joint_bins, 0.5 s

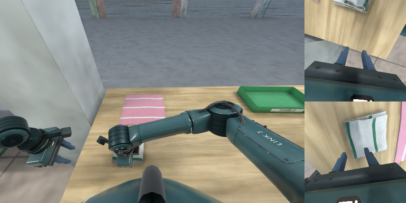R joints 70 -1 -100 98 -123 86 13, 341 93 870, 21 1 -98, 98 -1 21, 54. L joints 78 90 -101 133 73 -61 -40, 322 318 922, 17 -15 -97, -98 -9 -16, 40. Torso joints 446. Base. Head 0 42. Camera 113 0 1381, 74 0 -67, 0 -100 0

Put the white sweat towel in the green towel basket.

122 114 124 106 125 122 123 125 126 135 128 131 128 130 110 93 128 128 128 128 128 128
